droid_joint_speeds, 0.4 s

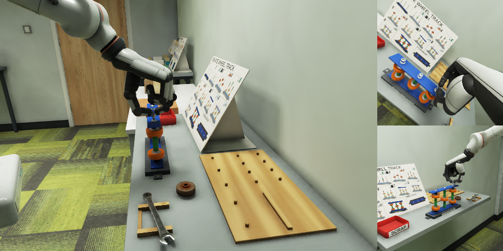R joints 18 -10 125 1 31 -21, 554 -122 960, 4 -2 -100, 98 -20 4, 0, tips 24 51 155, 26 79 157, 9 63 95, -14 59 85, -30 58 77. Torso joints 406. Base. Camera 313 -785 1192, 43 83 -35, 88 -47 -2

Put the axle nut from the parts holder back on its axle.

[-0.01, 0.01, 0.02, -0.02, -0.04, 0.06, 1.00, 0.000, 0.000, 0.000, 0.000, 0.000, 0.000, 0.000, 0.000, 0.000, 0.000, 0.000, 0.000, 0.000, 0.000, 0.000, 0.000, 0.000, 0.000, 0.000]
